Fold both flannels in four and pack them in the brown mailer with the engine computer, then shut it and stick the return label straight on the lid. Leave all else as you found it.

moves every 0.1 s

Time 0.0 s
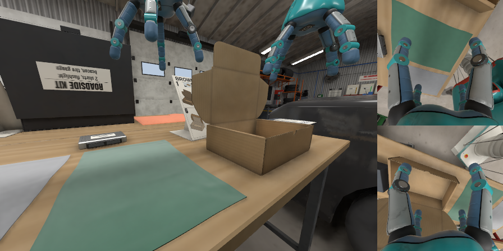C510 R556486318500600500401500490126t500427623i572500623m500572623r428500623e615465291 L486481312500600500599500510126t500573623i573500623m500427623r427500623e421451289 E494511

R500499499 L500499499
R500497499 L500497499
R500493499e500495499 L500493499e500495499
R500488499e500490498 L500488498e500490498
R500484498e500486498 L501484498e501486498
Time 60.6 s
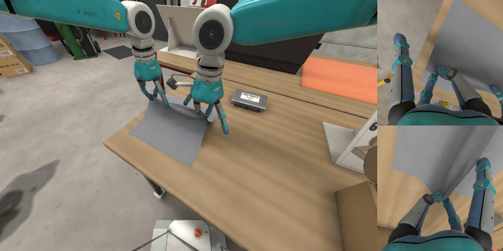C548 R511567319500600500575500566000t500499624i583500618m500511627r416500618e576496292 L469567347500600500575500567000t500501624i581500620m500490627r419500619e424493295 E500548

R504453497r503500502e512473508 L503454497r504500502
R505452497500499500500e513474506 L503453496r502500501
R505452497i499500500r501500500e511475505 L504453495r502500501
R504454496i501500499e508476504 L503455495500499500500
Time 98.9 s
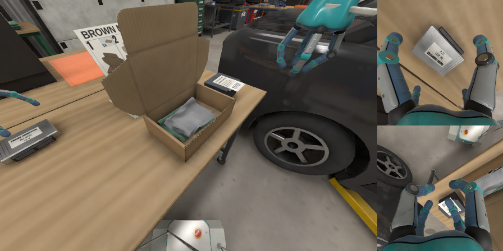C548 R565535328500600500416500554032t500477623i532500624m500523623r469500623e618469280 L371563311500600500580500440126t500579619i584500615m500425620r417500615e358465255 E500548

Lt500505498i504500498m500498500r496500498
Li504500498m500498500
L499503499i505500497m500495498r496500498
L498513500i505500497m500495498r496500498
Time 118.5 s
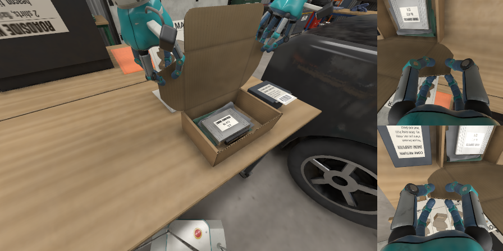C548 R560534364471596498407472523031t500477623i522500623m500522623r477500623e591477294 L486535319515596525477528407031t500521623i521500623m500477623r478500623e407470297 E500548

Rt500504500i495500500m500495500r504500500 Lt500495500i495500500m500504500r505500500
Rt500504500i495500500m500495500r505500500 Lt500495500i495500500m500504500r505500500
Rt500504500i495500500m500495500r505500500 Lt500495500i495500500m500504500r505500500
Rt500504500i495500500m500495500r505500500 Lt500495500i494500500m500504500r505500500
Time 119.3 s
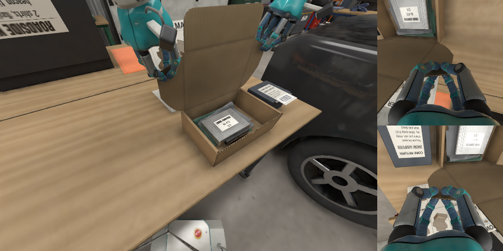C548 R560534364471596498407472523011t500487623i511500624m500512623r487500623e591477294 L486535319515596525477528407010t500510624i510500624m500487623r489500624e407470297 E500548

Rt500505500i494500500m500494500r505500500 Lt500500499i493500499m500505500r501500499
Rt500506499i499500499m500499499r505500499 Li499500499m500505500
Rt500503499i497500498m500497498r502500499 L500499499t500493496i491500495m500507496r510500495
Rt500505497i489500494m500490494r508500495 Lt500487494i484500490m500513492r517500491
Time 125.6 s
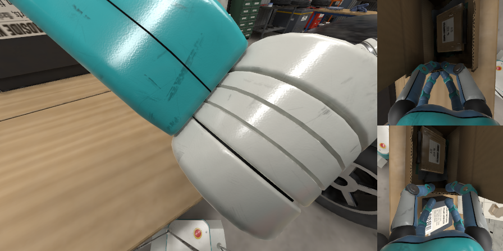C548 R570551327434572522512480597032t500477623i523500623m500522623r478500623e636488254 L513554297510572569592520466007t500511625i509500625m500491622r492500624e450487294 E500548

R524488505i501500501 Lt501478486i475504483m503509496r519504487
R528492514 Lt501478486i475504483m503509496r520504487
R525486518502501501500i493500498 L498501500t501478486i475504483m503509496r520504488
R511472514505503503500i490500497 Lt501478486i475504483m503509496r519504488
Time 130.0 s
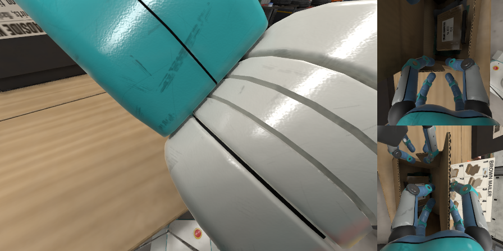C548 R537534305435564542530470591031t500478623i523500623m500523623r477500623e636490252 L514551293512572568591519464032t500523623i523500623m500478623r476500623e453484294 E500548

R499499499501500501500 L484491485491500497500
R498498500505500503500 L479495494488499497500
R499498501510500504500i499500500 L478497500484499498500
R500498502514500506500 L480497502482500497500
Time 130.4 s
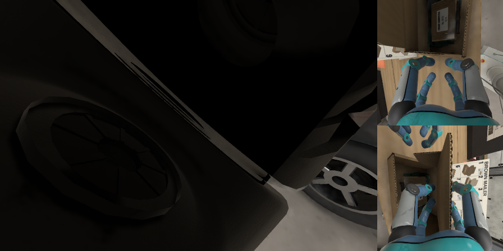C548 R536534305433558547531465588032t500478623i523500623m500523623r477500623e637493249 L506549289514583554592509462031t500522623i523500623m500478623r477500623e441481298 E500548

R500497503516500507500 L481496505482500496500
R499497503517500508500 L483492512483500495500
R499498503517500508500 L485488518484500493500
R500498502517501508500 L486488522485501491500
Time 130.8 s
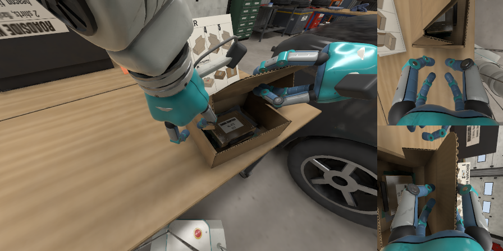C548 R536533307428537558536448578032t500478623i522500623m500523623r477500623e636504238 L499547294521593531592492462031t500522623i523500623m500478623r477500623e421477299 E500548

R501499501517501508500m500499500 L486488524485501490500
R501501500517500508500 L486487524485501491500
R501502499517500508500 L487487524485501491500
R501503499517500508500 L489490527485501490500
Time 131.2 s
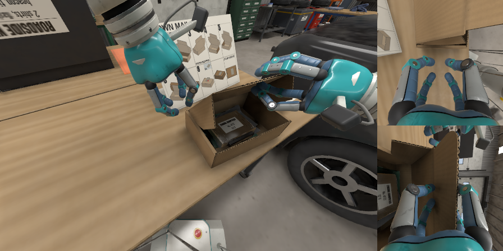C548 R536533307425513565542434562032t500478623i522500623m500523623r476500623e630518226 L493542304534593509589471465031t500522623i523500623m500478623r477500623e405473296 E500548

R501503499518501508500 L491492526487501491500
R500503499518501508500r502500500 L495495516493501495500
R500503499517500509500r503500500
R501503498517500509500r504500500
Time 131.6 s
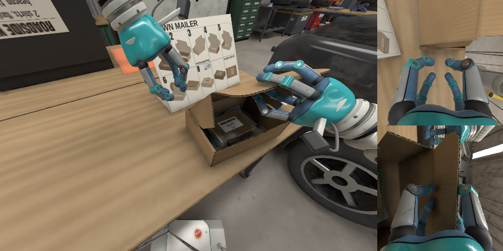C548 R536534306425489565550426544032t500478623i522500623m500523623r475500624e621529216 L491540311542591498586459468031t500522623i523500623m500478623r477500623e401474294 E500548

R501504499518500509500
R500503500518500509500r505500499
R499503501518500509500r506500499
R499503501518500509500m500498500e470518504
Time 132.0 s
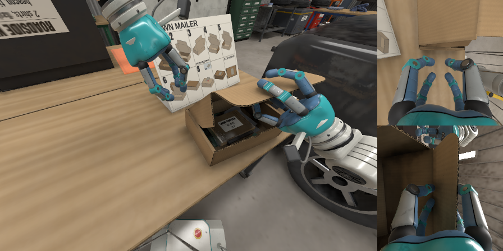C548 R537536306428464559559423524032t500478623i522500623m500523623r475500624e610537214 L491540311542591498586459468031t500522623i523500623m500478623r477500623e401474294 E500548

R499503500517500509500r507500498
R498503501517499509500
R498502501516499508500r508500497
R499500500510499505500
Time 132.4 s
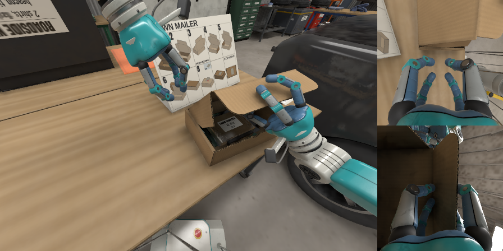C548 R536538306433443548567426505031t500478623i522500623m500523623r475500624e598543218 L491540311542591498586460468031t500522623i523500623m500478623r477500623e401474294 E500548

R499498499503499502500r508500497
R499495497494500498500
R500495496488500495500r509500496
R500496497
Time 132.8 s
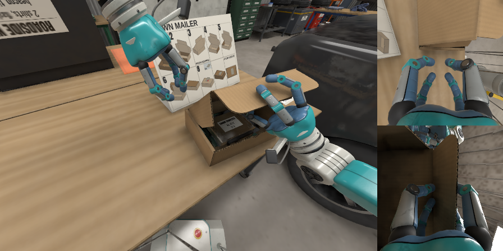C548 R536537306432448551565425511031t500478623i522500623m500522623r477500623e601542216 L491540311542591498586460468031t500522623i523500623m500478623r477500623e401474294 E500548

R500498499498499499500
hold
hold
R499497498493500498500
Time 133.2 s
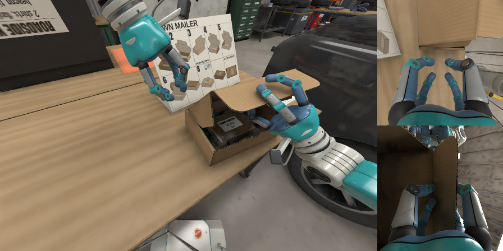C548 R536537306431450552564424513031t500478623i522500623m500522623r479500622e602541216 L491540311542591498586460468031t500522623i523500623m500478623r477500623e401474294 E500548

R499496497486500494500r504500499
R499496496484500492500r502500500
R500497497484500493500m500500499r497500502
R501497496483500493500r495500502
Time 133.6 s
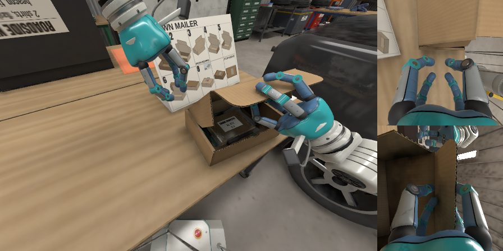C548 R536537305427470562557423530030t500478623i522500623m500522623r483500621e611536212 L491540311542591498586460468031t500522623i523500623m500478623r477500623e401474294 E500548

R501497494483500492500m500501500
R501498490483500492500r497500501
R502498487484500493500
R503499486483500493500
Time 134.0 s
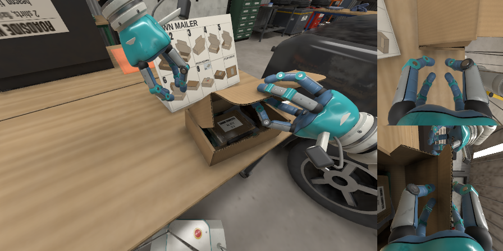C548 R536537301425495566548428549031t500478623i523500623m500522623r478500623e622527211 L491540311542591498586460468031t500522623i523500623m500478623r477500623e401474294 E500548

R503500487483500492500r499500500
R501501488483499492500
R499500489484499492500i499500500
R499499490484500492500
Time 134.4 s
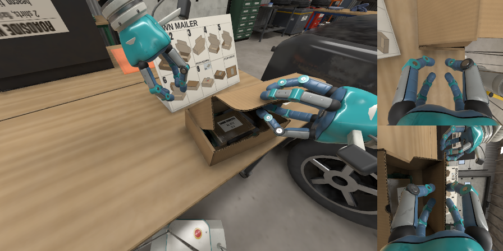C548 R537538296426521564540438567032t500478623i523500623m500524623r478500623e632517217 L491540311542591498586460468031t500522623i523500623m500478623r477500623e401474294 E500548

R499499491483500493500
R500499492483500493500
R500499492483500492500m500497499
R499500493483500492500m500496499e506476532
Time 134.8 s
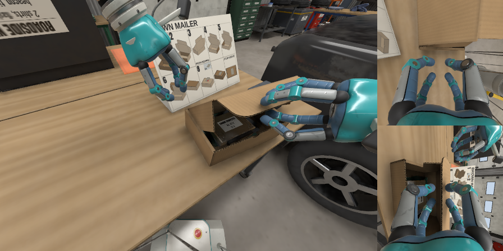C548 R537539293430544556535453581034t500478623i522500623m500525624r478500623e637507228 L491540311542591498586460468031t500522623i523500623m500478623r477500623e401474294 E500548

R499500494484499493500
R500499495487499494500m500495499
R500499496489500495500 L501500502499500500500
R499498496490500495500 L507506515498500499500
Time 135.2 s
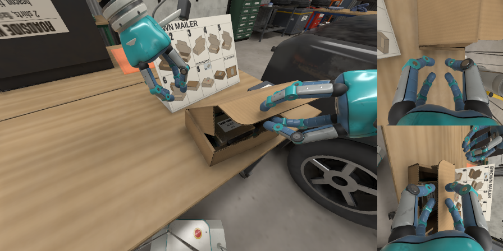C548 R537540290434561545531468589032t500478623i522500623m500523623r478500623e638499238 L491541311542591497586459469031t500522623i523500623m500478623r477500623e401474294 E500548

R498496497489500495500 L513513529497500498500
R498495498486500494500m500497499 L518517534
R497494497484500493500 L520519532499500499500
R497494496483499493500 L522519528
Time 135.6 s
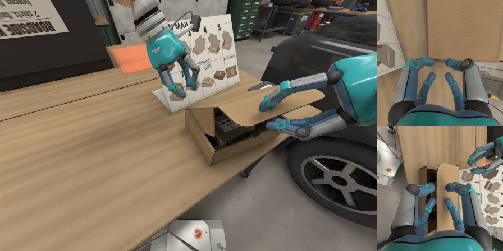C548 R536539289440574531529484594030t500478623i522500623m500521623r478500623e636495248 L499548325544590494585457470031t500522623i523500623m500478623r477500623e412482296 E500548

R497494496483499492500 L523517524499500500500
R497495497483500492500m500499500 L525515517
R496495497484500493500 L526513512
R497496497486500494500m500501500 L525510508501499500500
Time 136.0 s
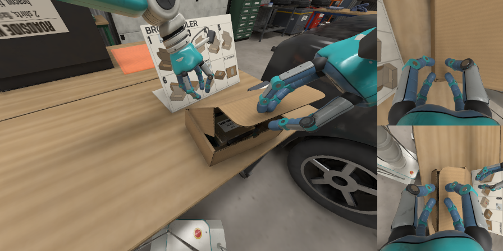C548 R535538287449585511528505596029t500478623i522500623m500520623r478500623e631491260 L510556333544590492585456470031t500522623i523500623m500478623r477500623e429488297 E500548

R498496497489500495500 L522508505
L513504502
L504500500
Rm500501501
